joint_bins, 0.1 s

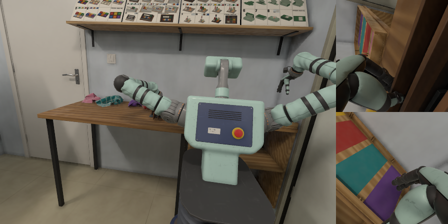R joints 82 147 -31 114 156 -84 37, 412 -395 1048, 0 0 -100, 100 0 0, 81, tips 13 -10 103, 18 89 104, 3 89 105. L joints 67 119 -45 118 157 -48 -80, 527 322 845, 50 1 -87, -1 100 0, 0, tips 12 -33 104, 18 -44 105, 6 -45 105. Torso joints 54. Base. Camera -661 153 1158, 96 12 -27, 14 -99 6

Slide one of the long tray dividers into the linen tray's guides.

128 128 128 128 128 128 128 255 128 128 128 128 128 128 128 128 128 130 135 123 133 134 131 121 0 128 128 128 128 128 128 128 128 128 128 128 128 128
